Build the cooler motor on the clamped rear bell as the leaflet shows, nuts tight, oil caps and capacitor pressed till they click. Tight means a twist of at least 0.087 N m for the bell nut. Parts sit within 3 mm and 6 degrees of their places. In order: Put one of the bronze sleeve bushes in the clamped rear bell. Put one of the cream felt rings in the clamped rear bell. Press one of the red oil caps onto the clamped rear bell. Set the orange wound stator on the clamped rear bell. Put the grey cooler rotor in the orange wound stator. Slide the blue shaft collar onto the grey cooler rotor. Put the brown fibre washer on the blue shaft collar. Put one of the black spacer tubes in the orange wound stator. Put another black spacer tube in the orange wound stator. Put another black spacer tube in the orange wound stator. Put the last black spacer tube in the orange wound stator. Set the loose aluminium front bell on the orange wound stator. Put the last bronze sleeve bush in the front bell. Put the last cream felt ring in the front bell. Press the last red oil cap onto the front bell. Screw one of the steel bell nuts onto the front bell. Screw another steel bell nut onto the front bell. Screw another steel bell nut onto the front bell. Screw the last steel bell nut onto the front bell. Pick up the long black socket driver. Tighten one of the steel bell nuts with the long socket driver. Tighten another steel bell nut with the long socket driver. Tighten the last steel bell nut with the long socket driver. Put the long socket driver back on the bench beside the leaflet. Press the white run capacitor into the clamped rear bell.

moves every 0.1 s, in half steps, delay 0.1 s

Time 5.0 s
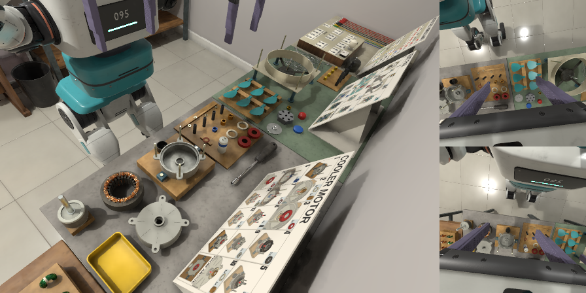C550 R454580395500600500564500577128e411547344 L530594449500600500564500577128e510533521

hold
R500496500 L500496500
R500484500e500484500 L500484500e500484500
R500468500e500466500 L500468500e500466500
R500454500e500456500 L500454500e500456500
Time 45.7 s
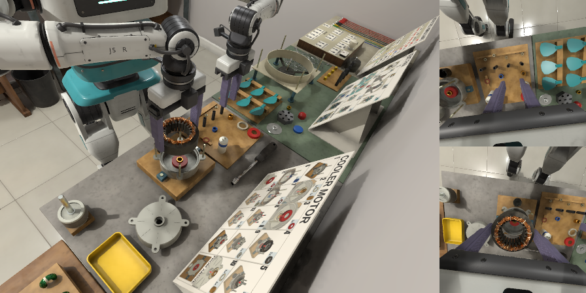C550 R488623359499600500566500575110e417553333 L524634413500600500564500577040e553574482

R504544504e507522502
R501542501e503518500
R499542501e503520500
R499538501e503524500
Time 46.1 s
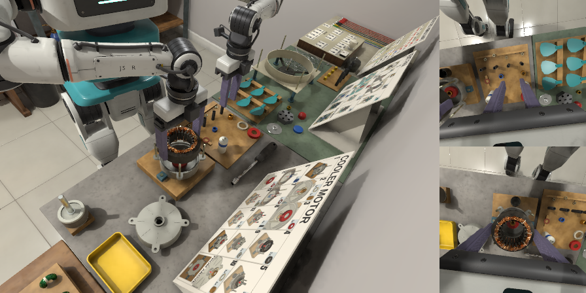C550 R489633360499600500566500575110e420558334 L524634413500600500564500577040e553574482

R499530501e499520499
R500520500e500510500
R500506500e503502500
Re501496501
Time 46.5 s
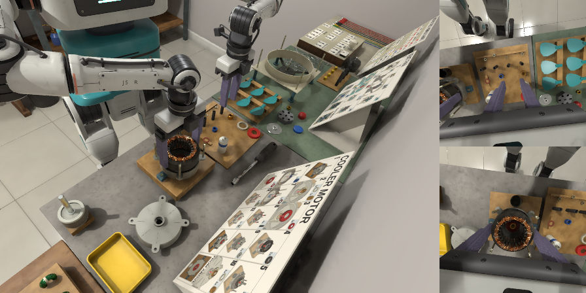C550 R489643360499600500566500575110e420563334 L524634413500600500564500577040e553574482

hold
hold
hold
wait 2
R498492504500500497500
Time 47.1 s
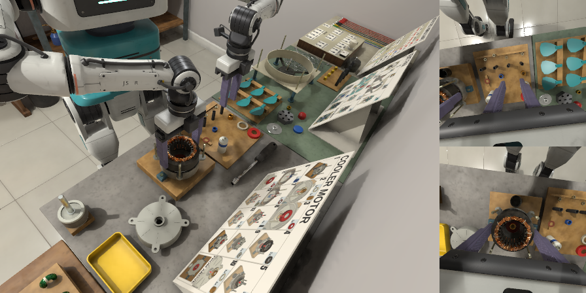C550 R489643360499600500566500575110e421563334 L524634413500600500564500577040e553574482

R498496504
R499500501
R500502500
R499500501
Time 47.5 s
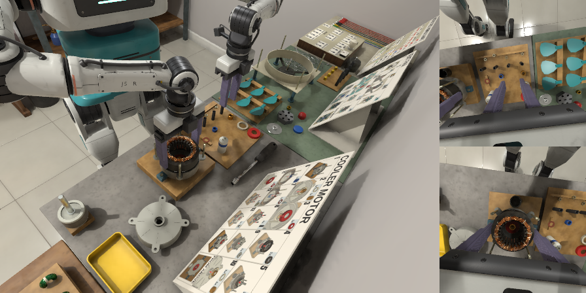C550 R489644361500600500566500575110e420564334 L524634413500600500564500577040e553574482

R499500501
R500500500
R501500501
hold
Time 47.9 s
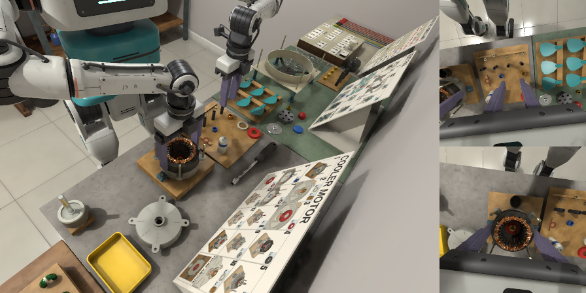C550 R489646361500600500566500575110e420565334 L524634413500600500564500577040e553574482

hold
R499494501
R499500501500500500514
R499498501
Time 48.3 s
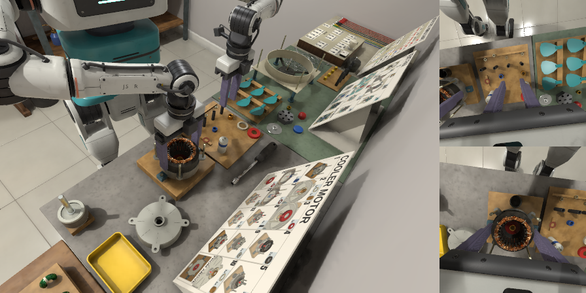C550 R489646361500600500567500575110e420565334 L524634413500600500564500577040e553574482

hold
hold
hold
hold
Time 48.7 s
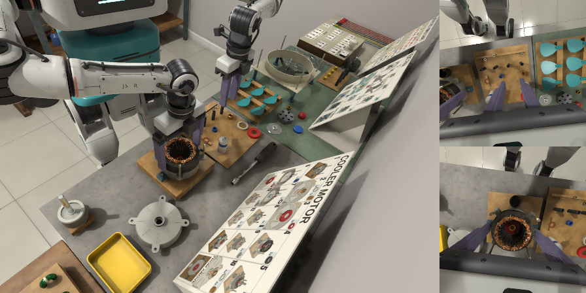C550 R489645361500600500566500575124e420565334 L524634413500600500564500577040e553574482

R500498500
R500480500
R500456500e496472498
R500432500e497456500
R497420497500500500460
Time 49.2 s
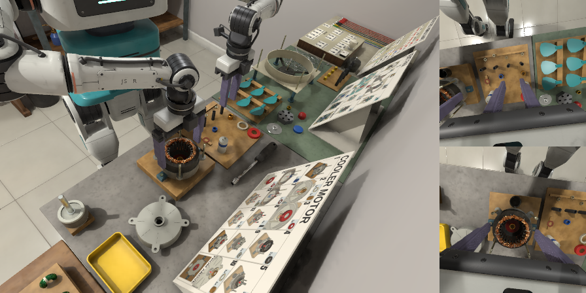C550 R489641361500600500566500575124e420562334 L524634413500600500564500577040e553574482

R485434489500500500460
R468458477500500500460
R448478461
R429492446501500501460
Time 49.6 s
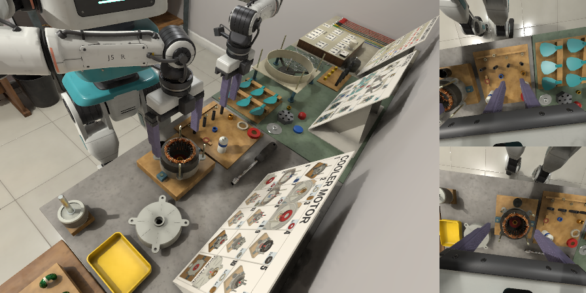C550 R486627359501600500566500575118e415554332 L524634413500600500564500577040e553574482

R419500441501500501460
R419504441501500501460e408500476
R420504440499500501467e412500484
R419504439e408502489
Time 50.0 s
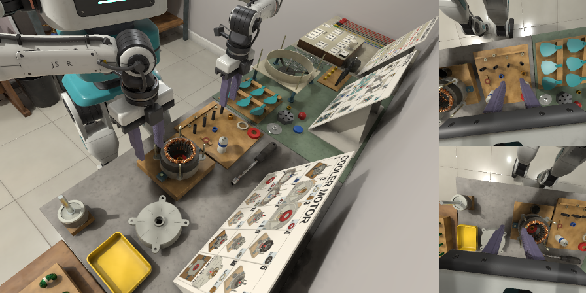C550 R469626346501600500566499575038e396555325 L524634413500600500564500577040e553574482

R418506440e411506495
R419504441501500501500e414508501
R419504441e416506506
R422506441e420506511
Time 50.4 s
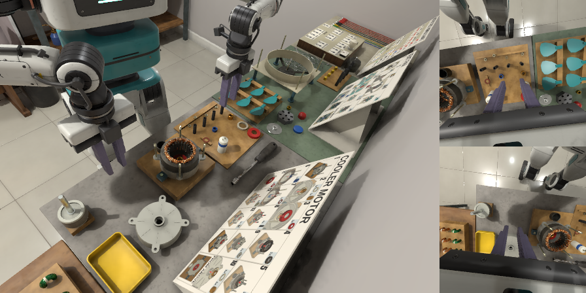C550 R454627334501600500566499575025e376556324 L524634413500600500564500577040e553574482

R431504449e433506513
R442502458e451504512
R453504464
R460506469
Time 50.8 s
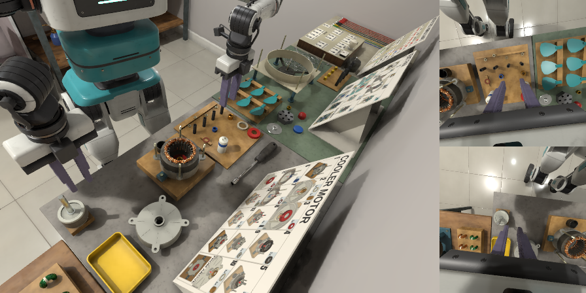C550 R438628323501600501566499575025e361557327 L524634413500600500564500577040e553574482

R467506476
R475504482
R488502490
hold
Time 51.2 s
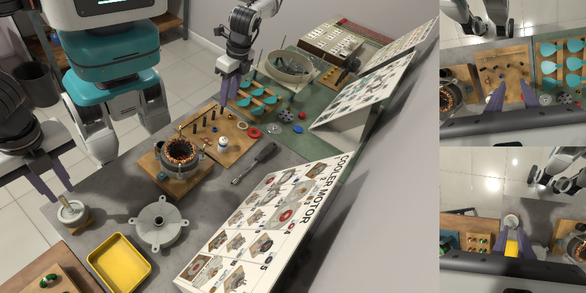C550 R429629316501600500566499575025e354558329 L524634413500600500564500577040e553574482

R500500500
hold
R500504500
R500520500499500501500
R500536500
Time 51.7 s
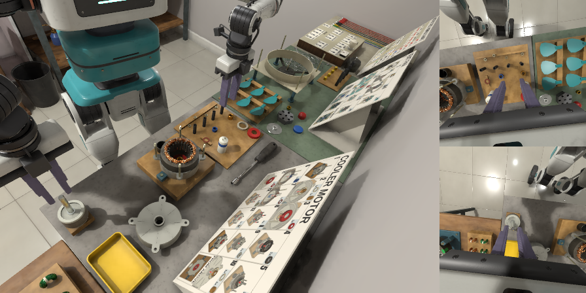C550 R428629315501600500566499575025e354559329 L524634413500600500564500577040e553574482

R500540500
R499534501
R499520501
R500508500
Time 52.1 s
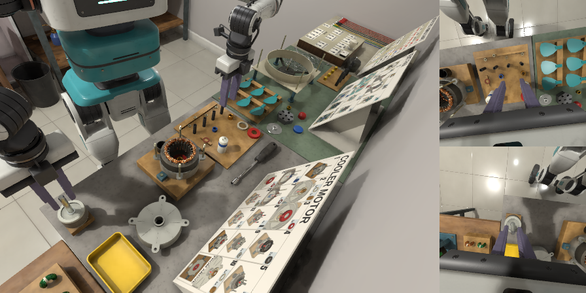C550 R428637316500600500566500575025e355561328 L524634413500600500564500577040e553574482

hold
hold
R500498500500500500475
hold
hold
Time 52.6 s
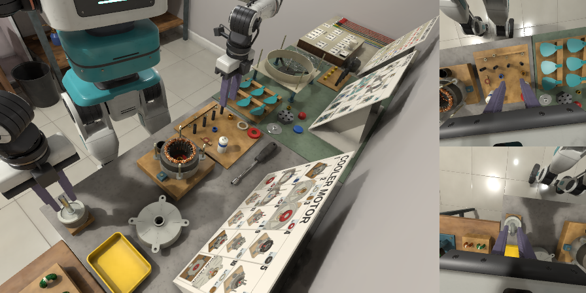C550 R428638316500600500566500575025e355561328 L524634413500600500564500577040e553574482

hold
hold
hold
R500496500
R500472500
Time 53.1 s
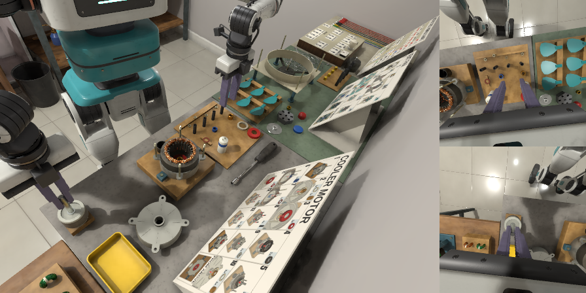C550 R428638316500600500566500575011e355561328 L524634413500600500564500577040e553574482

R504444502
R521430514e513470496
R538428527
R558438542
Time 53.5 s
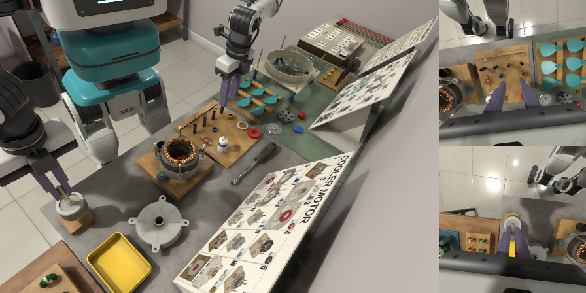C550 R431627318500600500566500575011e356558328 L524634413501600500564500577040e553574482

R573448553
R580454560
R581456559e582470492
R581458559e585468498
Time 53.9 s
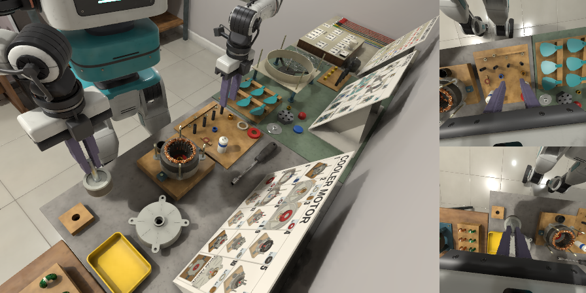C550 R447617329499600500566501575011e370553325 L524634413501600500564500577040e553574482

R580458560e583474502
R580456560e586474508
R580458560e587472515
R582462560e587474521
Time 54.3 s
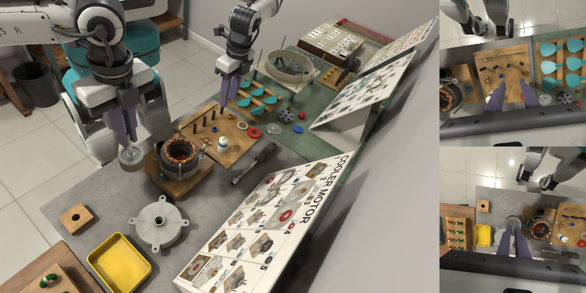C550 R464608342499600500566501575011e389547326 L524634413501600500564500577040e553574482

R582470560e591478528
R582484560e586484532
R577502557e582496533
R558524542e560510524
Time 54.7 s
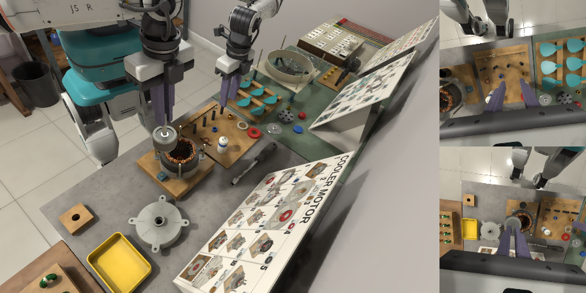C550 R480604354499600500566501575011e409542332 L524634413501600500564500577040e553574482

R536540527e536518513
R515546511e517522504
R503546503e506522497
R499538501e502520496
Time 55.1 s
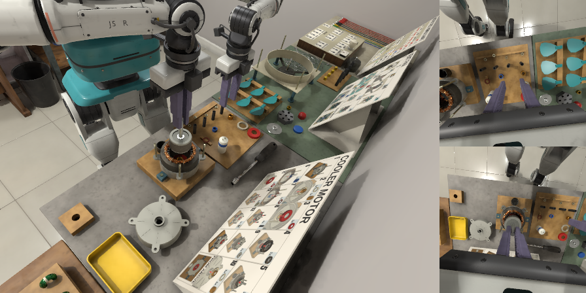C550 R489612361500600500566500575011e419546335 L524634413500600500564500577040e553574482

R497528500e500512497
R500514500
hold
hold
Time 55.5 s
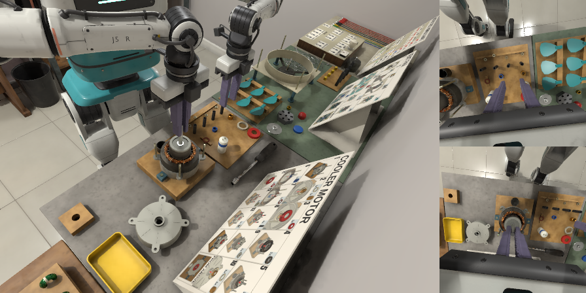C550 R489620361500600500566500575011e419549334 L524634413500600500564500577040e553574482

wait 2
R500496500
R499500501
R499504501
R497506500
R500508500
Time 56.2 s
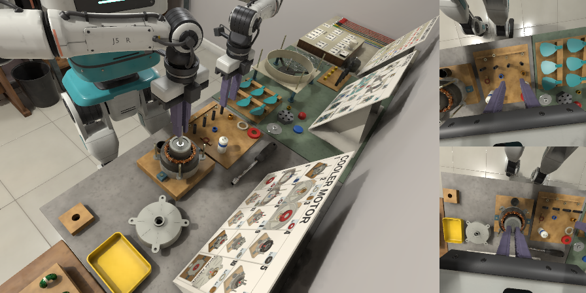C550 R489620361500600500566500575011e419550334 L524634413500600500564500577040e553574482

R500508500
R500506500
R499506501
R499506501
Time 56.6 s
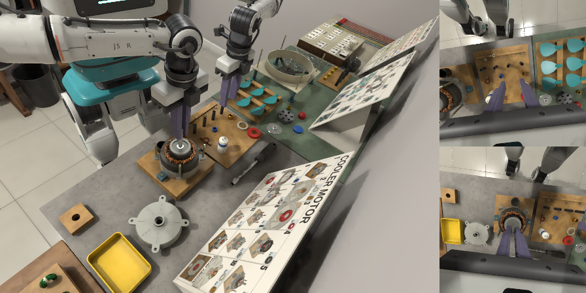C550 R489623361500600500566500575011e419551334 L524634413500600500564500577040e553574482

R500506500
R500506500
R500506500
R500506500
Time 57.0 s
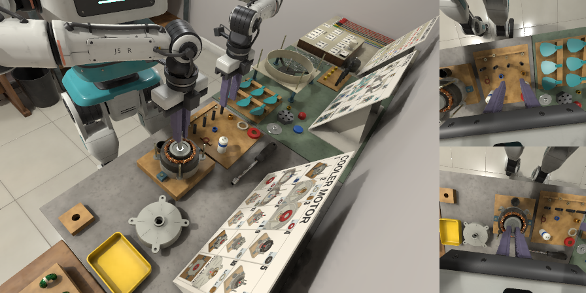C550 R489626361500600500566500575011e419552334 L524634413500600500564500577040e553574482

R500506500
R500506500
R499506501
R499506501
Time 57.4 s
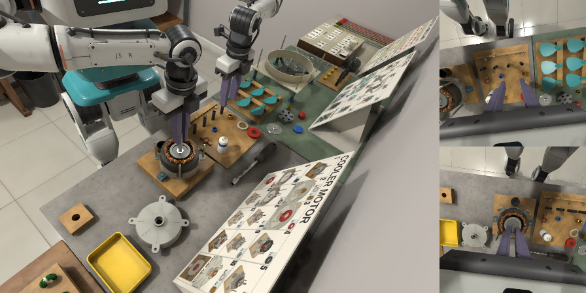C550 R489628361500600500566500575011e419554334 L524634413500600500564500577040e553574482

hold
hold
hold
R500498500
R500500500500500500514 L500500500500500503500
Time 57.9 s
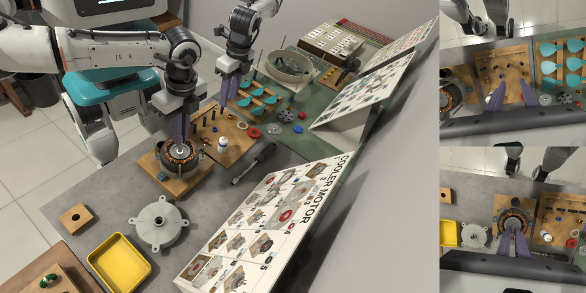C550 R489628361500600500566500575011e419554334 L524634413500600500564500577040e553574482

R500500500500500500509
hold
hold
hold
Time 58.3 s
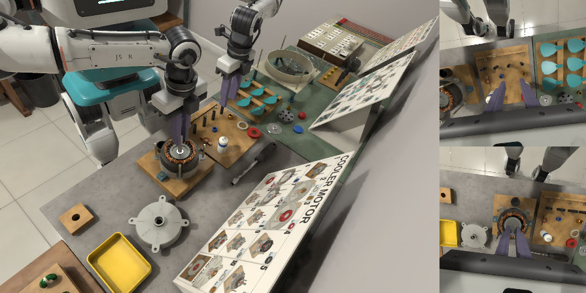C550 R489628361500600500566500575025e419554334 L524634413499600500564501577040e553574482

hold
R500498500
R500488500
R500476500
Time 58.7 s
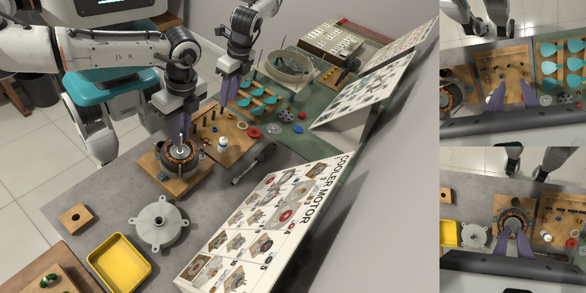C550 R489628361500600500566500575020e419554334 L524634413499600500564501577040e553574482

R500462500
R499454499500500500520
R491456484e483472496
R479464465
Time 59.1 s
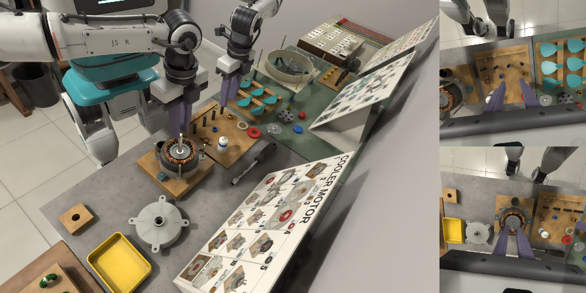C550 R489620360500600500566500575020e419551334 L524634413499600500564501577040e553574482

R464480440
R454498420501498501500
R449506411
R447508410 L499500499500500500491
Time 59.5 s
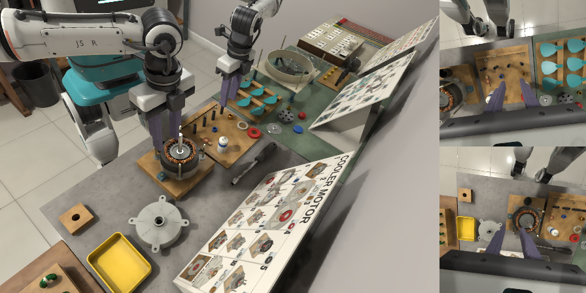C550 R481616346500600500566500575040e409549330 L524634413499600500564501577040e553574482

R447510410e438504483 L493508493
R447510410 L485520484
R447508410500498500500 L476536471
R447510410 L469550463
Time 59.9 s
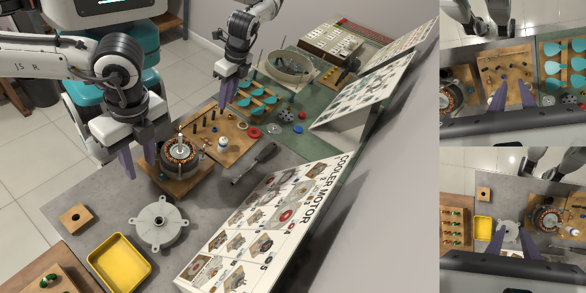C550 R469618326500600500565500576040e395551326 L522637410499600500564501577031e553576480

R449510409 L472556466
R450510413e462506497 L480556475
R454508423e469502499 L488556487
R460506433497498500500e482502498 L496552496
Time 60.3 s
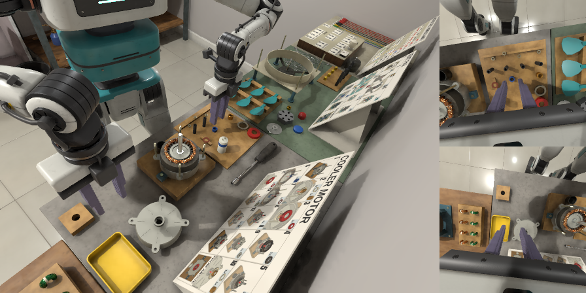C550 R459620309500600501565499576040e385553324 L517648404499600500564500577031e551582471

R471506451 L500532500
R482504468
R492500486
R499500496
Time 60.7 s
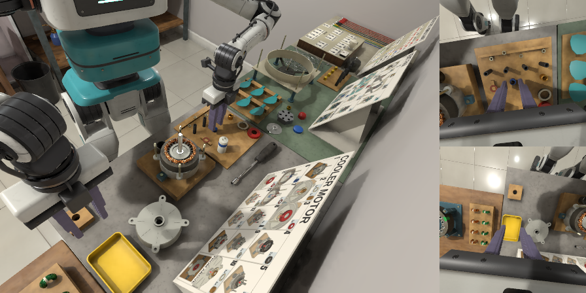C550 R452622297500600500564500577040e382554324 L516655404499600500564500577031e550585471

hold
R500500500
L500502500
L500510500500502497500
L500520500
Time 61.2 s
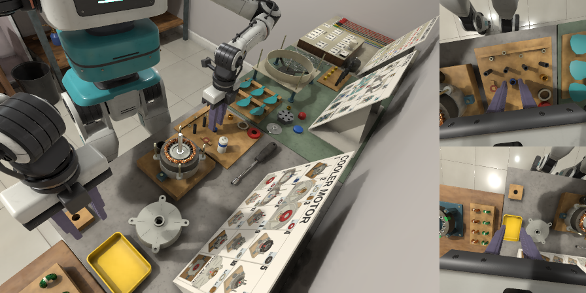C550 R452622297500600500564500577040e382554324 L516655404500600500564500577031e550585471

L500522500
L500518500
L501510499
L500504500
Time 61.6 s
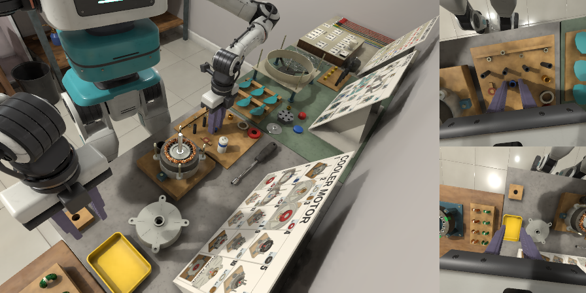C550 R452621297500600500564500577040e382554324 L516660404500600500565500576031e550587471

L500502500
L500502500500498500479
L500500500
L500500500500500500500
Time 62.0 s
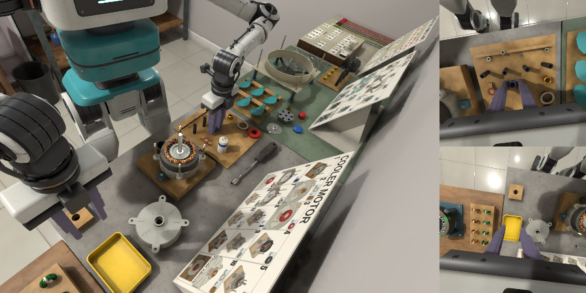C550 R452621297500600500564500577040e382554324 L517660404500600500564500577031e550587471

hold
hold
hold
L500498500
L500496500
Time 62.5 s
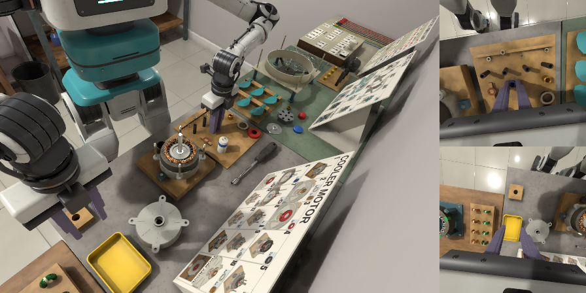C550 R452621297500600500564500577040e382554324 L517660404500600500564500576018e550587471

L499490499
L493472493
L489454483
L479440465
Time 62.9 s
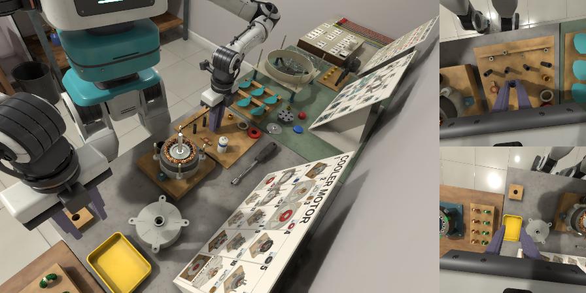C550 R452621297500600500564500577040e382554324 L516656402501600500564500577018e550586470

L468434451e496478433
L463434442e491474422
L462436438
L460434436
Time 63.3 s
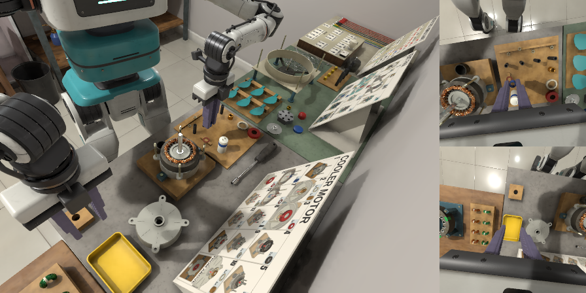C550 R452622297500600500564500577040e382554324 L509641391501600500564499576018e549582457

L460434436
L459436437e473454427
L459436437e470438429
L460438436e466446436
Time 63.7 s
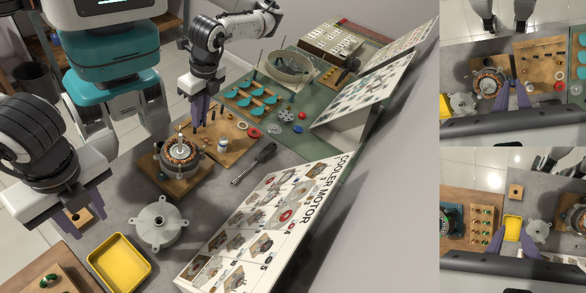C550 R452622297500600500564500577040e382554324 L500627377501600500564499577018e543574439

L462444438e463442442
Re500500500 L464458443e462450450
L468476451e462474456
L479500465e476498473
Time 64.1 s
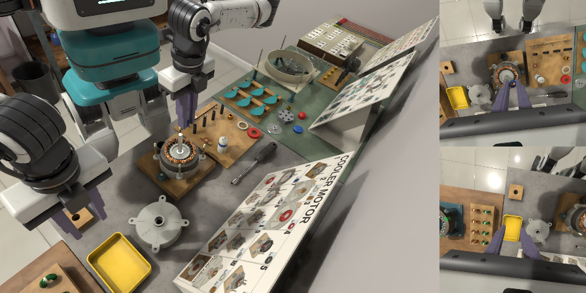C550 R452622297500600500564500577040e382554324 L492616364501600501564499577018e535562426

L490520480e486510485
L495520491e496508496
L499512499
hold
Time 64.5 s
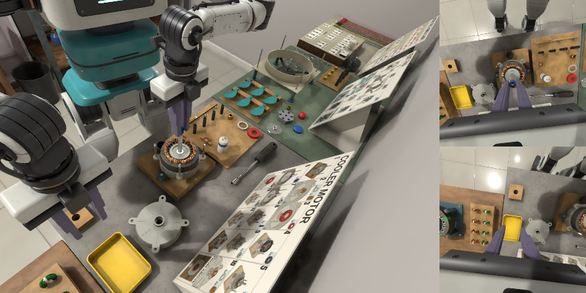C550 R452621297500600500564500577040e382554324 L489619360500600500564499577018e531562422

hold
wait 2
L501502499
L500504497
L499508499
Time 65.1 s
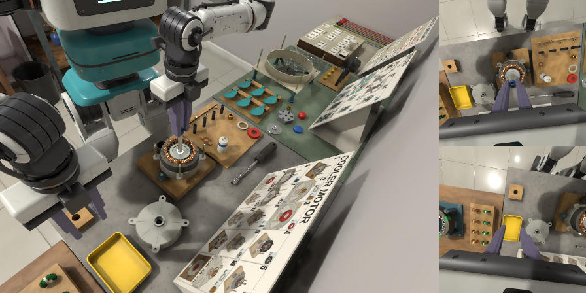C550 R452621297500600500564500577040e382554324 L490619361500600500564500577018e531563422

L500510500
L500510500
L500508500
L500506500
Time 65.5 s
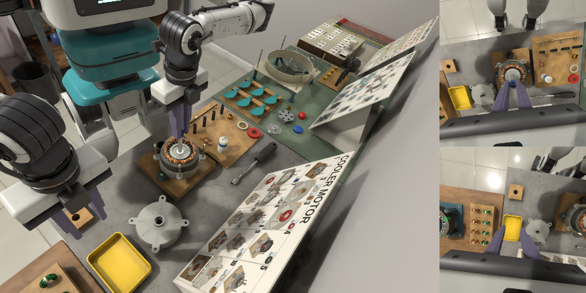C550 R452621297500600500564500577040e382554324 L489621360501600500564500577018e531564422

hold
hold
hold
L500520500
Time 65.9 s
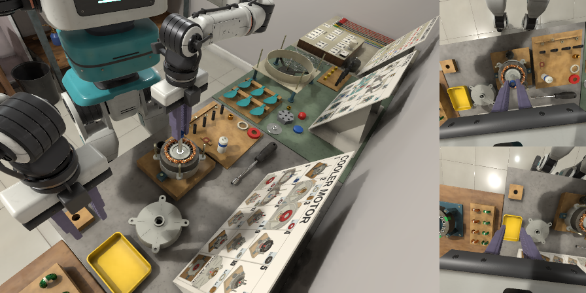C550 R452621297500600500564500577040e382554324 L489622360500600500564500576018e531564422

L500540500
L500554500
L500558500
L500552500
